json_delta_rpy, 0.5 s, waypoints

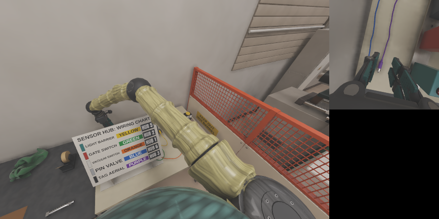R 886 129 956, -1 -19 -98, -100 3 1, 36. Base. Camera 128 -35 1676, 69 -32 -65, -42 -91 0

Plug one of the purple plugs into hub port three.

{"arm": {"position": {"x": 3.6, "y": 1.6, "z": -9.4}, "rotation": {"roll": 0.1, "pitch": -0.8, "yaw": 1.5}, "grip": 0.33}}
